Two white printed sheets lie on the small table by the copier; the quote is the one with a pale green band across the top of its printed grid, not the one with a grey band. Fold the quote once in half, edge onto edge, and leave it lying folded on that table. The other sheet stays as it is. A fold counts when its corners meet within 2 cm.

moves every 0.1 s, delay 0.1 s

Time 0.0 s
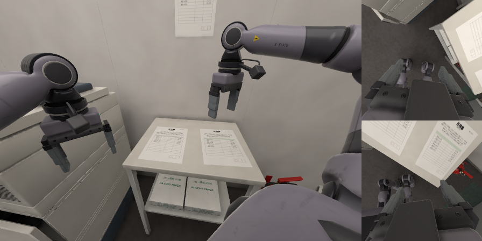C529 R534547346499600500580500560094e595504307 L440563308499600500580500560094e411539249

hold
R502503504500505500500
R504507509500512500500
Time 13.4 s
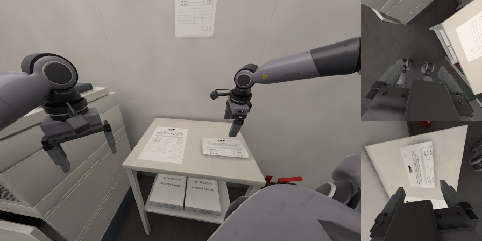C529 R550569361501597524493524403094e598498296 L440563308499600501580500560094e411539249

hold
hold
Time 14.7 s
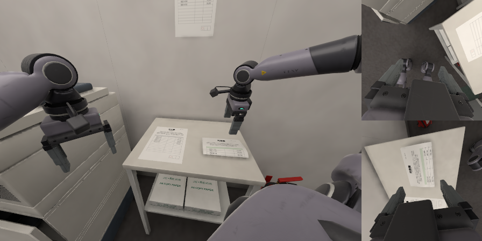C529 R550568361502597522493522403094e597498297 L440563308499600500580500560094e411539249

hold
hold
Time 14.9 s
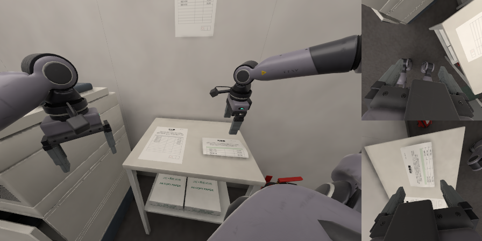C529 R550568361502597522493522403094e597498297 L440563308499600500580500560094e411539249

done
